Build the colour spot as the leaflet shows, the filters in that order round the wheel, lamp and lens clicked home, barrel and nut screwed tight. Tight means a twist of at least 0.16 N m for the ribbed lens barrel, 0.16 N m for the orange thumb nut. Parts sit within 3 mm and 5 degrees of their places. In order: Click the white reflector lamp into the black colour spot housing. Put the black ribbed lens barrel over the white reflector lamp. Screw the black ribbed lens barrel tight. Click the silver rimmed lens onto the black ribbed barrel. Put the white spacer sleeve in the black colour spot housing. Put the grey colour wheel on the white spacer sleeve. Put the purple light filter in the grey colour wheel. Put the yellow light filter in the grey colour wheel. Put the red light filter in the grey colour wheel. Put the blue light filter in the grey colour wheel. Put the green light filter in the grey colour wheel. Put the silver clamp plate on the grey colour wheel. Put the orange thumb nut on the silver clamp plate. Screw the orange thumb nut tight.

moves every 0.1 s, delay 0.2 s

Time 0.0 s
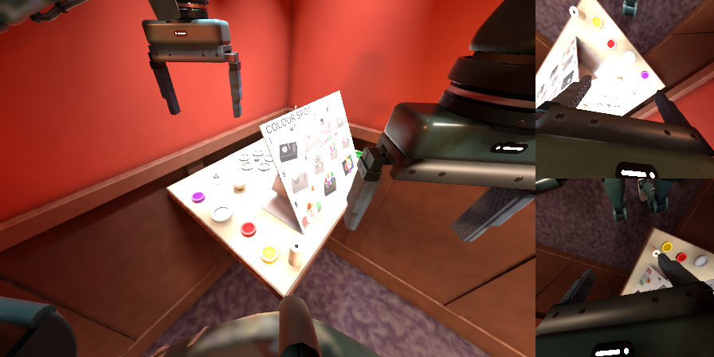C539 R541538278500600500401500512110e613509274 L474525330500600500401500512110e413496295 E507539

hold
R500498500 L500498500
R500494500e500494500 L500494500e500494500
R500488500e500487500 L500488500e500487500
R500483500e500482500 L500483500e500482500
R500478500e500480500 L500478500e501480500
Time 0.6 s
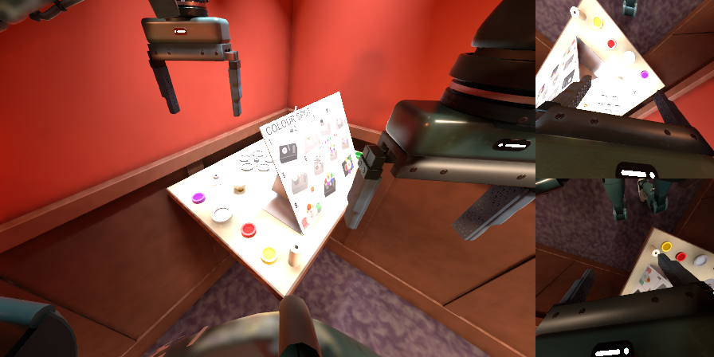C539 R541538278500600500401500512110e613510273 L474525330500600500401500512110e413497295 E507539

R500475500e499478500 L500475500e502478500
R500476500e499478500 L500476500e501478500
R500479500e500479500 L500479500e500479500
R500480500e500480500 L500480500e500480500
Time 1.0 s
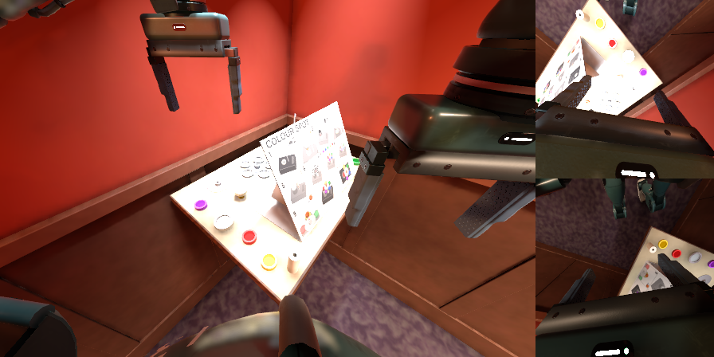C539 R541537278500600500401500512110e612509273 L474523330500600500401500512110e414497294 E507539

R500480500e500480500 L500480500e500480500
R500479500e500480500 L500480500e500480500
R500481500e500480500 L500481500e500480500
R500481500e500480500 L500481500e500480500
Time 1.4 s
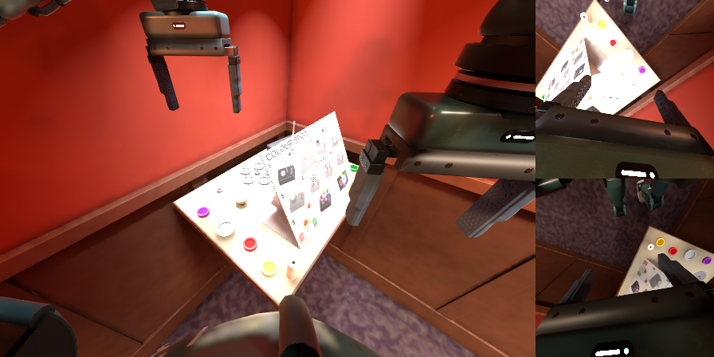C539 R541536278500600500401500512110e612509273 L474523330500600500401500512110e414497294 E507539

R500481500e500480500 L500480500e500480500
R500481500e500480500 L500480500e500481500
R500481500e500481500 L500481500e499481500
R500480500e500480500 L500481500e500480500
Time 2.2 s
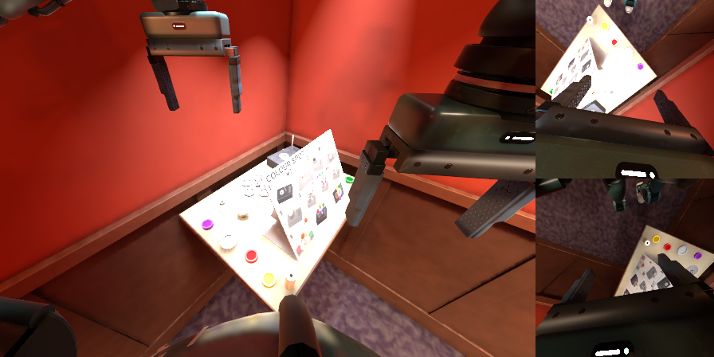C539 R541537278500600500401500512110e612508273 L474523330500600500401500512110e414496294 E507539

R500493500e501490501 L500493500e498489501
hold
hold
hold
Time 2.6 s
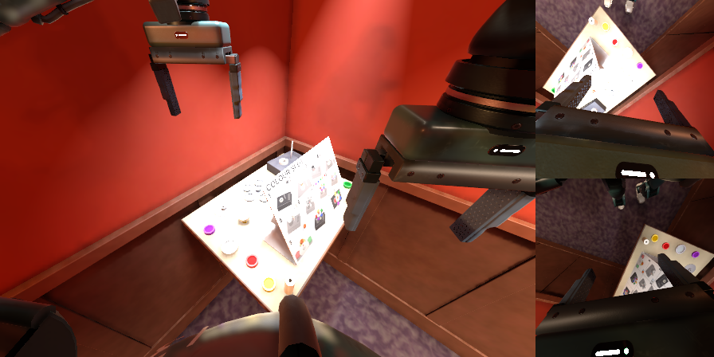C539 R541539278500600500401500512110e613509274 L474526330500600500401500512110e413497295 E507539

hold
hold
L500499500 B500499501
B500497506
B500495512
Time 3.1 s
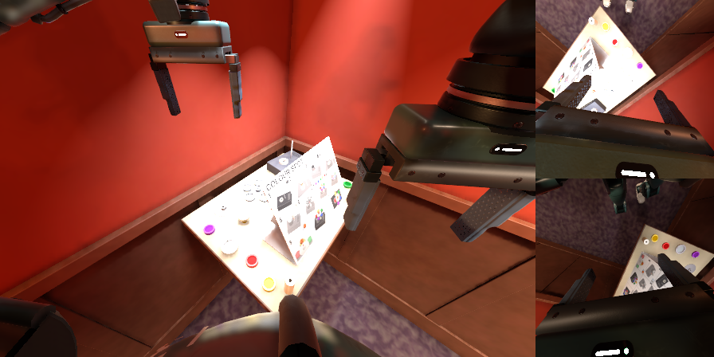C539 R541539278500600500401500512110e613509274 L474525330500600500401500512110e413496295 E507539

B501492519
B501488526
B501485533
B501482540
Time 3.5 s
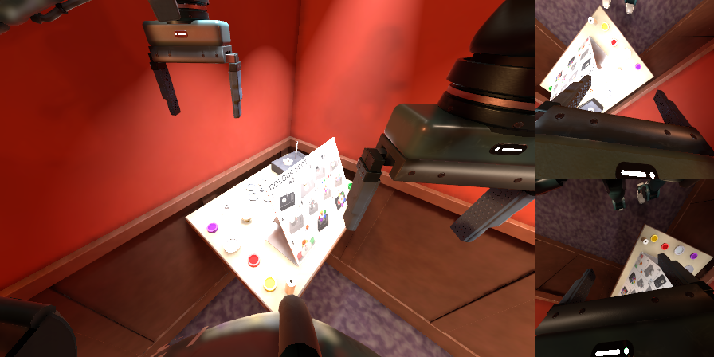C539 R541539278500600500401500512110e613509273 L474525330500600500401500512110e414496296 E507539

B501479545
B502477551
B502475556
B503473561
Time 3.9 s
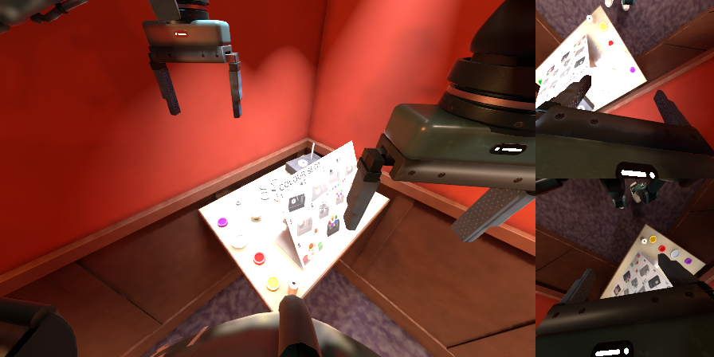C539 R541539278500600500401500512110e613509272 L474525330500600500401500512110e414496297 E507539

B503470565
B503468570
B503467573
B504466576
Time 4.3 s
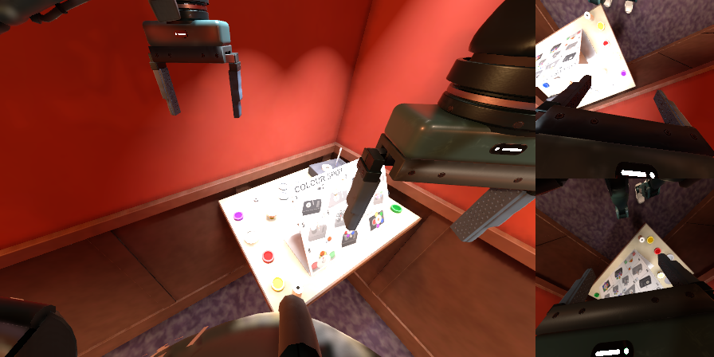C539 R541539278500600500401500512110e612509271 L474525330500600500401500512110e414496297 E507539

B504465579
B504464581
B504463581
B504463582
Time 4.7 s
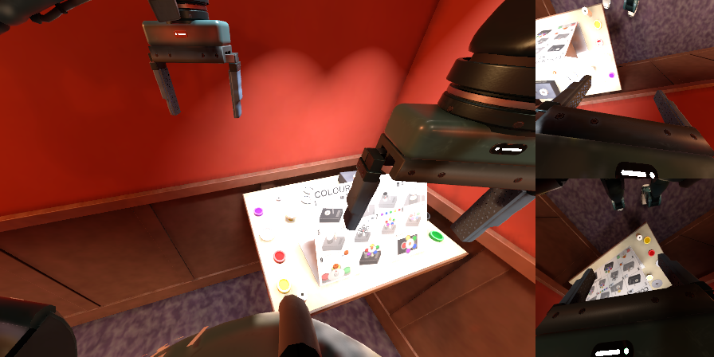C539 R541539278500600500401500512110e612509270 L474525330500600500401500512110e414496298 E507539

B504463583
B504463583
B504463581
B504464580
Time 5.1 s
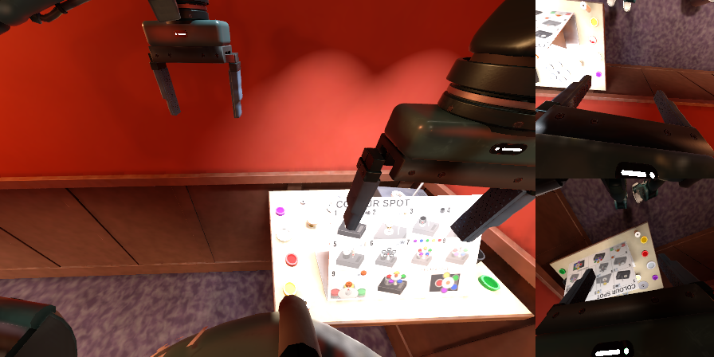C539 R541539278500600500401500512110e612509270 L474525330500600500401500512110e414496298 E507539

B504465578
B504466575
B503468572
B503469568
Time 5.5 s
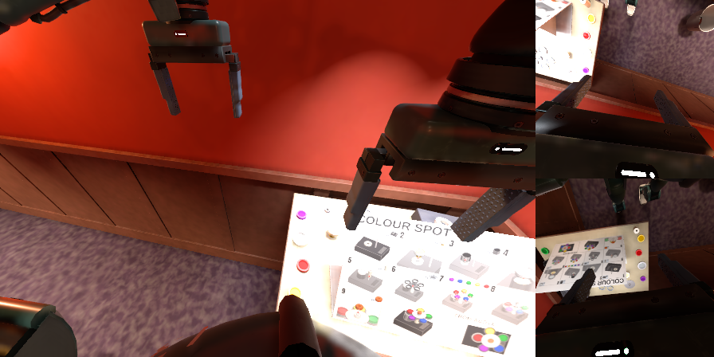C539 R541539278500600500401500512110e612509271 L474525330500600500401500512110e413496297 E507539

B503471564
B503473560
B502476554
B501478549
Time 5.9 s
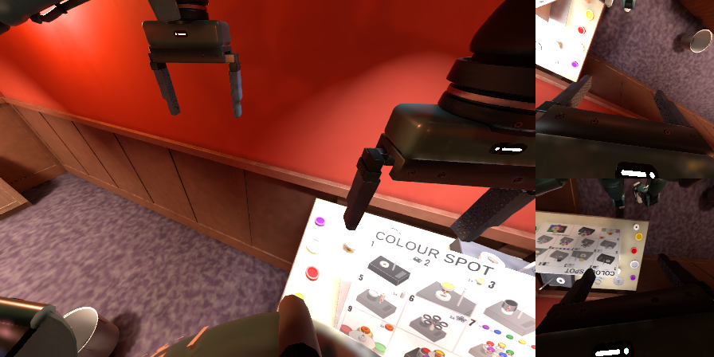C539 R541539278500600500401500512110e612509271 L474525330500600500401500512110e413496297 E507539

B501481543
B501483537
B501486530
B501489524
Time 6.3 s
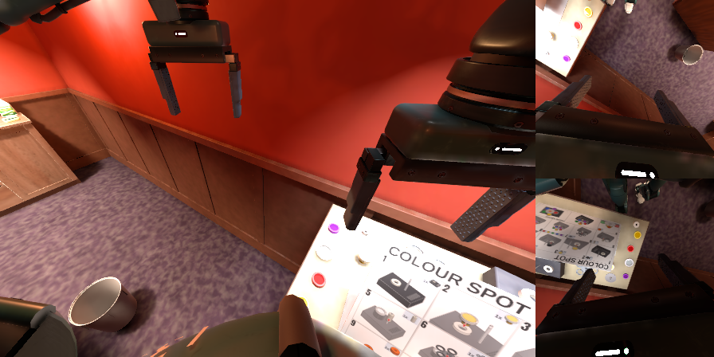C539 R541539278500600500401500512110e613509274 L474525330500600500401500512110e413496295 E507539

B501493517
B500496510
hold
hold
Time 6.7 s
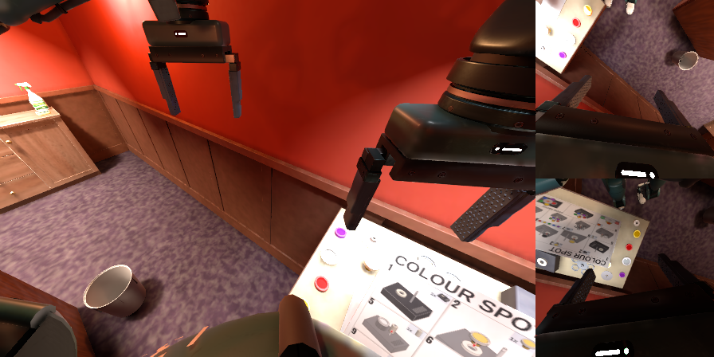C539 R541539278500600500401500512110e613509273 L474525330500600500401500512110e413496295 E507539

hold
hold
E497500
E481502
E452505
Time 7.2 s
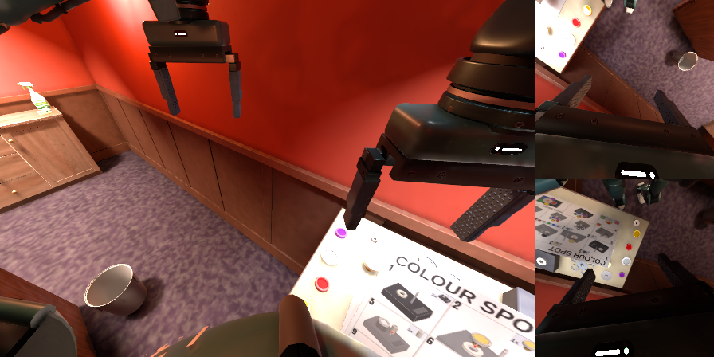C539 R541539278500600500401500512110e613509274 L474525330500600500401500512110e413496295 E507539

E418508
E389510
E370512
E364513
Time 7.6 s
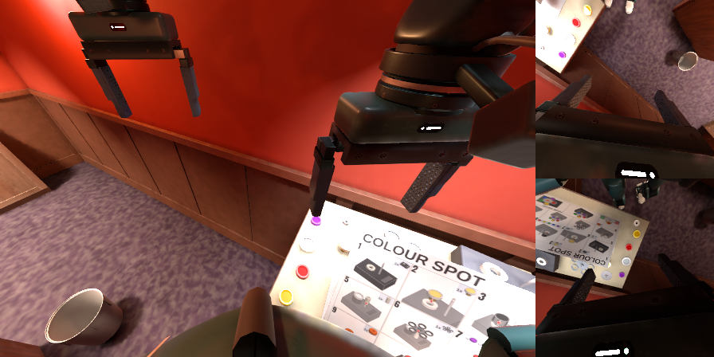C540 R528538285500600500401500489110e599509298 L451525321500600500401500489110e400496273 E494540

E372512
E394510
E428507
hold
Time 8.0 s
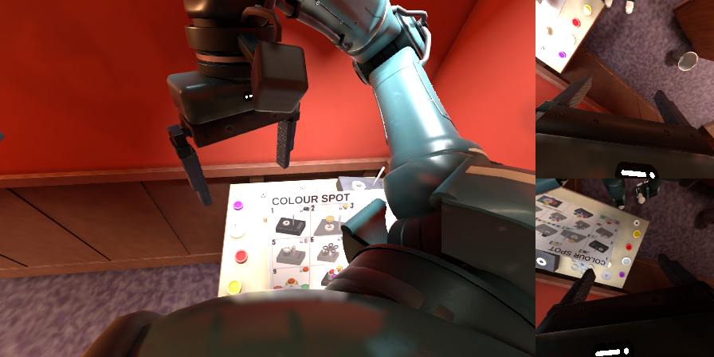C543 R496537291500600500419500442110e551507336 L411524285500600500419500442110e390495217 E464543

hold
hold
hold
hold
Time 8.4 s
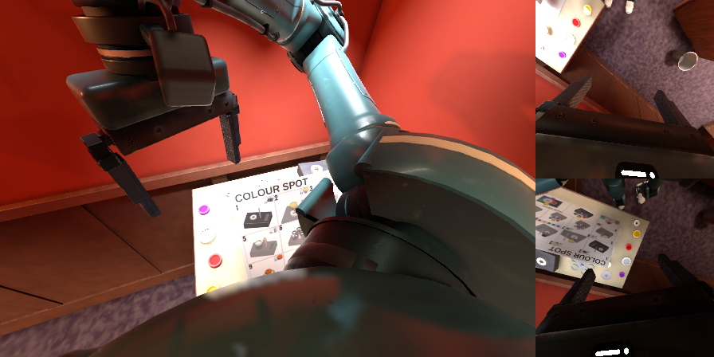C544 R480536288500600500436500424110e523507345 L399523260500600500435500424110e396494190 E450544

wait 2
R499511511500503500460e514502503
R497522524500506500460e523509506
R496529533500510500460e525519509
R496533537500513500467e524525509
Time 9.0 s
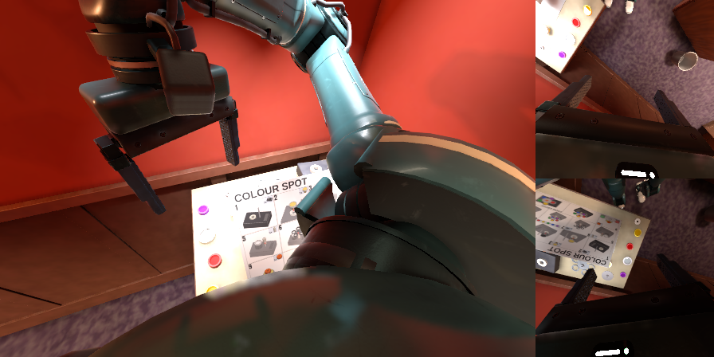C544 R480540291500600500433500425101e525507346 L399523260500600500436500423110e396494190 E450544

R496535538501516500500e524526508
R495536539501518500500e523523505
R495536539500519500500e521522503
R495535539500520500500e519519502
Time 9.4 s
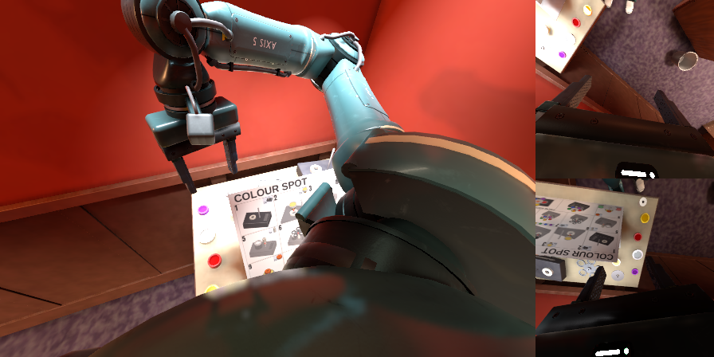C544 R477554307500600500419500441065e535517350 L399523260500600500436500423110e396494190 E450544

R495535539501520500500
R495535539501521500500
R495536538501521500500
R495537537501521500500
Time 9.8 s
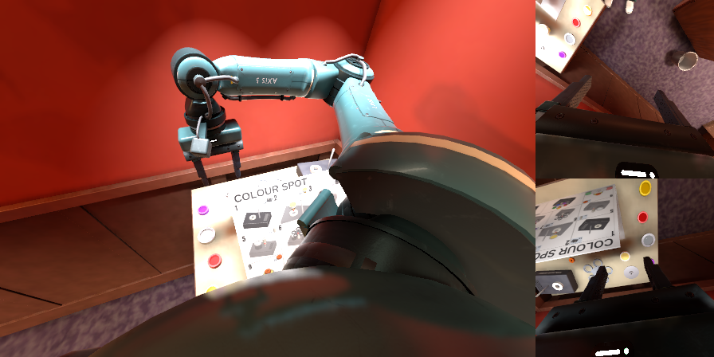C544 R475570325500600499405500468064e544526351 L399523260500600500436500423110e396494190 E450544

R495540533501521500500
R496544527501520501500
R498548517501519501500
R499550508500518501500
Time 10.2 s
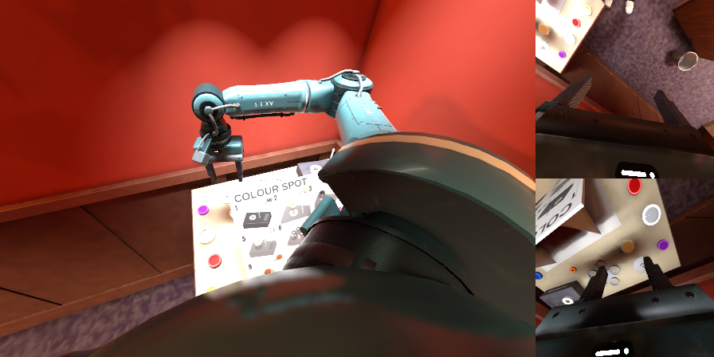C544 R473587340501600500400501500064e547533351 L399523260500600500436500423110e396494190 E450544

R499552502500516500500
R499551500501513500500
R500544499501509501500
R500534499500506501500
